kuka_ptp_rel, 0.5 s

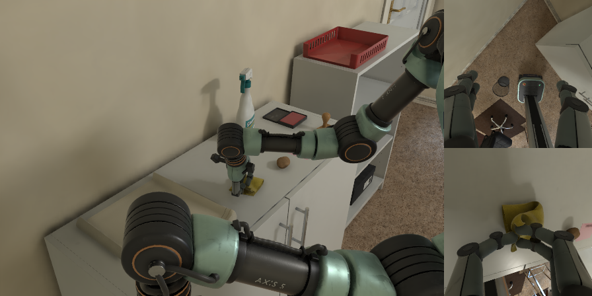R joints 18 17 77 -8 -106 112, 458 -447 25, -23 -38 -90, -45 -78 44, 0, tips 0 -9 129, 12 4 131, -12 3 130. L joints 57 0 59 0 -116 90, 657 238 246, 0 0 -100, 0 -100 0, 126, tips 0 75 145, 12 -74 147, -12 -74 147. Torso joints 871. Camera 623 556 778, -8 -85 -52, -99 10 0

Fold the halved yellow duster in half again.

R: PTP_REL {A1 0.32, A2 -0.38, A3 -0.35, A4 -0.40, A5 0.04, A6 0.00}
R: GRIP(15.4)
R: SET_thumb({thumb_x 0.0, thumb_y -13.3, thumb_z 2.2})
R: SET_index({index_x 0.0, index_y 15.7, index_z 1.7})
R: SET_middle({middle_x 0.0, middle_y 15.2, middle_z 1.8})
L: PTP_REL {A1 0.04, A2 0.03, A3 -0.11, A4 0.03, A5 0.06, A6 -0.01}
